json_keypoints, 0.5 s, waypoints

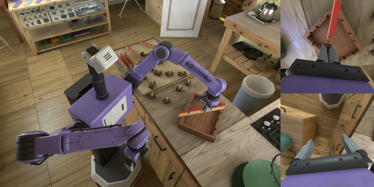R 392 -160 337, 0 0 -100, 0 100 0, 94. L 537 367 196, 1 0 -100, -72 70 0, 11. Base. Camera 564 -383 1067, -37 54 -75, 82 57 0
{"right": {"points": [392.1, -160.4, 456.7, 392.5, -217.4, 336.7, 392.2, -103.4, 336.7]}, "left": {"points": [536.0, 367.2, 316.3, 525.7, 378.1, 196.2, 547.9, 356.6, 196.4]}, "base": [0.0, 0.0, 0.000]}

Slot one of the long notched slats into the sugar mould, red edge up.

{"right": {"points": [392.0, -160.6, 456.6, 392.5, -217.6, 336.6, 392.2, -103.6, 336.6]}, "left": {"points": [534.1, 435.6, 265.1, 524.6, 437.3, 145.0, 544.3, 434.0, 145.1]}, "base": [0.1, 0.0, 0.000]}
